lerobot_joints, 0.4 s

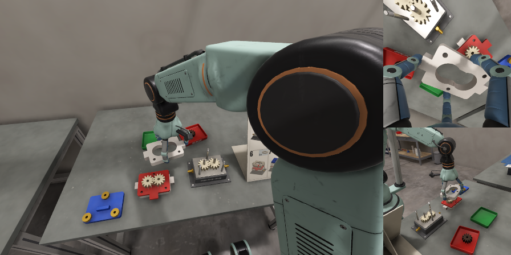R joints -21 13 97 -4 61 -74, 431 167 155, -1 0 -100, -11 99 1, 103, tips 0 -60 147, 51 29 147, -52 29 147. Torso joints 187. Base. Camera 56 188 619, 69 -19 -70, -27 -96 0
{"j1.pos": -21.3, "j2.pos": 12.7, "j3.pos": 96.7, "j4.pos": -4.0, "j5.pos": 61.1, "j6.pos": -73.5, "grip.pos": 72, "thumb_x.pos": 0.0, "thumb_y.pos": -60.3, "thumb_z.pos": 146.7, "index_x.pos": 51.2, "index_y.pos": 29.1, "index_z.pos": 146.8, "middle_x.pos": -51.7, "middle_y.pos": 28.9, "middle_z.pos": 146.8, "t1.pos": 187.1, "forward.pos": 0.0, "left.pos": 0.0, "turn_left.pos": 0.0}

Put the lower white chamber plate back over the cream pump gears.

{"j1.pos": -10.8, "j2.pos": 4.7, "j3.pos": 107.7, "j4.pos": -2.2, "j5.pos": 57.3, "j6.pos": -77.5, "grip.pos": 62, "thumb_x.pos": 0.0, "thumb_y.pos": -51.7, "thumb_z.pos": 146.9, "index_x.pos": 35.4, "index_y.pos": 22.4, "index_z.pos": 146.8, "middle_x.pos": -35.6, "middle_y.pos": 21.8, "middle_z.pos": 146.7, "t1.pos": 187.1, "forward.pos": 0.0, "left.pos": 0.0, "turn_left.pos": 0.0}
